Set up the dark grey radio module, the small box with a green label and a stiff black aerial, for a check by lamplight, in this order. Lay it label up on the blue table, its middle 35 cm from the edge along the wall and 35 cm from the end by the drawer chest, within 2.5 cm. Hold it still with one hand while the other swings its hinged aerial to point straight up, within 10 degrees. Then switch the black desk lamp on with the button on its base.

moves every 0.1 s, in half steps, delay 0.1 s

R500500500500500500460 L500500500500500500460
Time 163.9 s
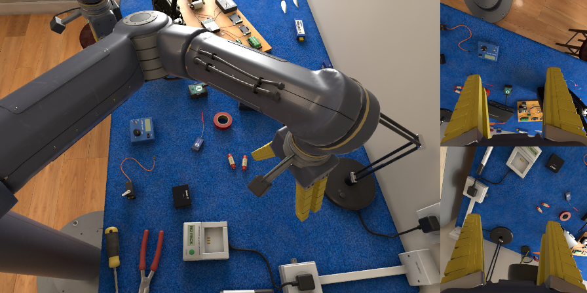C562 R538628300500600500446500584111e472593351 L436644393500600500446500584110e358578429

R500504498498502498500 L498500502498498500460
R500508492497504495500 L493502505496496499460
R499518485494508491500 L485506511494492499460
R498528477489514485500 L480508516490488498460
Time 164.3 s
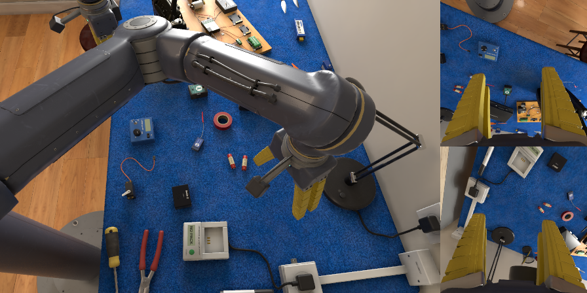C562 R538629299502600498448503585093e472595351 L435644394500600498444502583093e356578429

R495538473484518478500 L474510519487484495460
R494546468483520474500 L467512524485480495463
R494552470484520470500 L462512527482478496500
R493556474484518468500 L464512529482478498500
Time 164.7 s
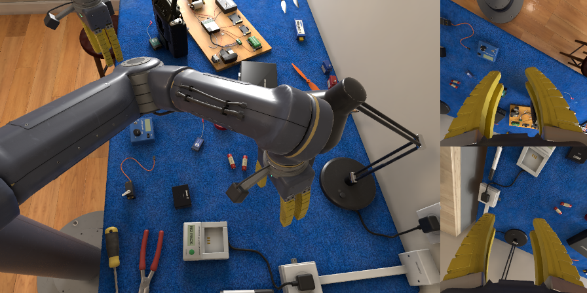C562 R537637293517598486461520590071e466616347 L429646398504599489435511575039e347582432

R488558489486512467500 L464514527482478498500
R484556507489504465500 L462514527482476498500
R483554533491494465500 L462512527482478498500
R480550557492484470500 L462512527480478500500
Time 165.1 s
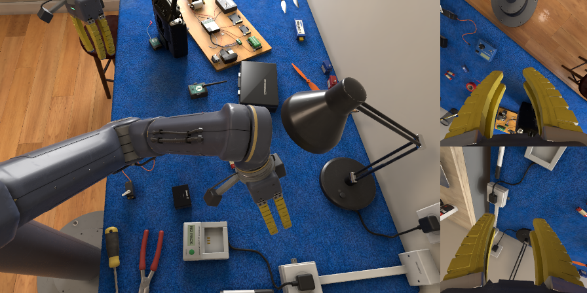C562 R534648292538589474474537589071e452648331 L421649404507597477424520561037e334585434

R480542582494474478500 L464512527480478500500
R482532600497466485500e446550442 L464514527479478502500e447524498
R486520611498460491500e467530461 L462514527481480502500
R490512614497458495500e498526457 L462514529481480502500
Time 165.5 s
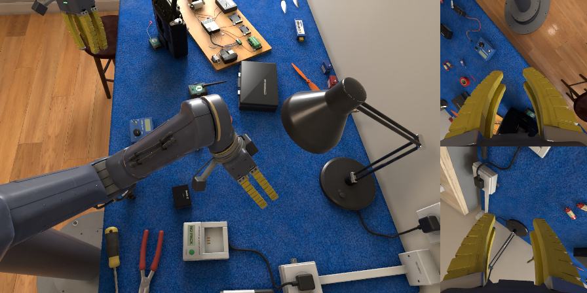C562 R530656310555581479464545581071e437666313 L414651410511593465415527545037e323589434

R493508609495458497500e513518466 L464512529481478502500
R493508605492458498500e514508482 L464512529479478504500
R493506605492458498500e511498498 L462512527479480504500
R497506599490458500500e511496504 L462512527479482504500
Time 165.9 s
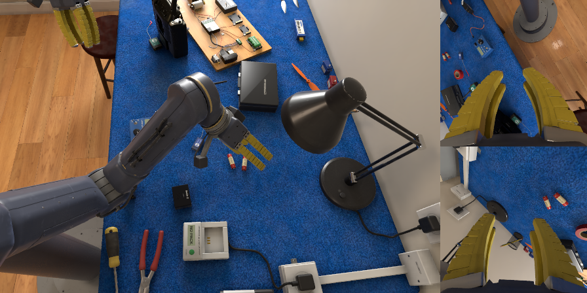C562 R528658332560579492443550565071e437670307 L406654416515587454409531528037e313592433

R496506593488460500500e513494505 L464512527480482506500
R495506589486460497500 L464514527478480508500
R492508580484462497500 L466512526480482506500
R492510572482462496500 L469510522483486505500
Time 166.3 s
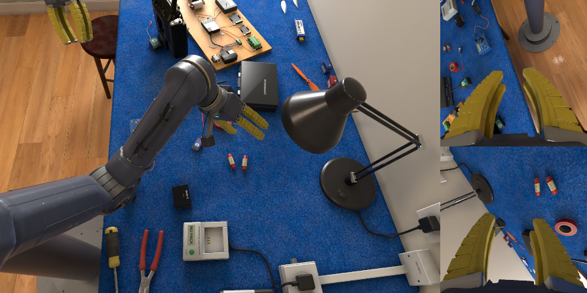C562 R527660351562579501428556542071e439669308 L399657421519580443405529510037e307594432

R489512567483462495500 L478508516487490504500
R488512561481462494500 L484506511491492504500
R483512556481464494500 L491504506
R482514551479466494500
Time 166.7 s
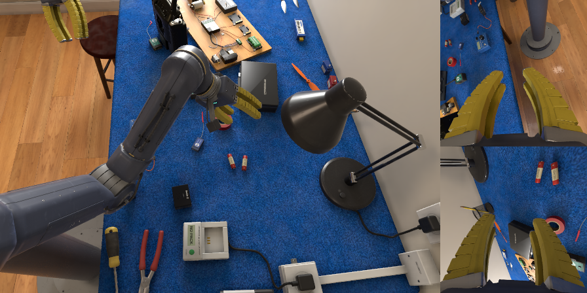C562 R524663364563577506423562514071e440668309 L394658425521576438404527501037e304595431

R478514547479466494500
R477514542477466493500 L500500500500500500500
R474514540477466493500e505500497
R472516537477466493500
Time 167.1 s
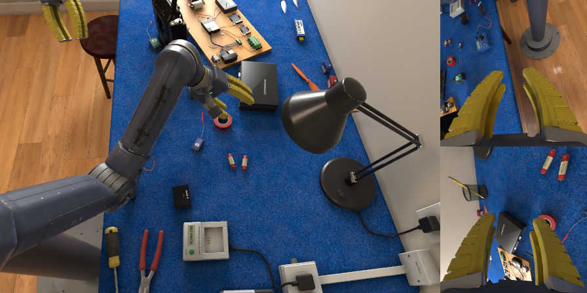C562 R520666374564576509425565485071e440668309 L394658425521576438404527501037e303595431

R473516535477468493500
R471514533477468493500
R469514533475468493500
R467514530475468493500
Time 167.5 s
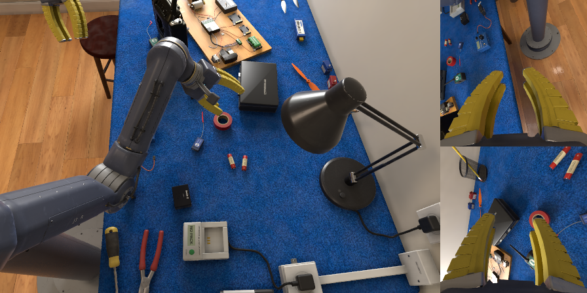C562 R514669381566575511435563458071e440668309 L394658425521576438404527501037e303595431

R466514530475468493500
R466514530477468493500
R466512528477468491500e498502498
R464512527475468491500e501502496
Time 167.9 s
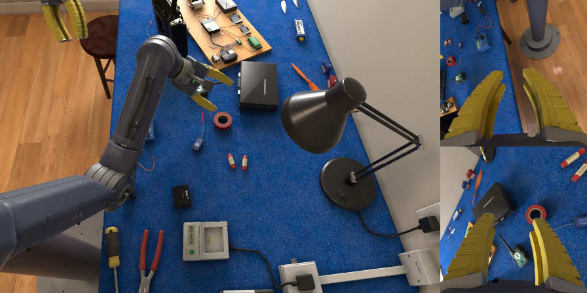C562 R507672387567573513451556434071e438668309 L394658425521576438404527501037e303595431

R464512526475468491500
R464512527475468491500
R462512527475468491500
R462510527475470491500
